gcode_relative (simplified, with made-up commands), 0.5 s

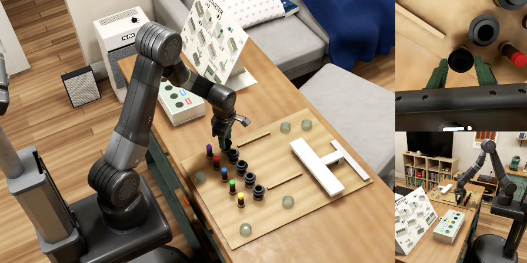R 497 124 65, 0 0 -100, -78 -63 0, 44. Base. Camera 7 -916 1432, 23 62 -75, 90 -43 -8

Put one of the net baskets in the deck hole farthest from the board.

G91 G1 X0.1 Y-0.1 Z0.1 A0.1 B-0.3 C0.0 S0.8
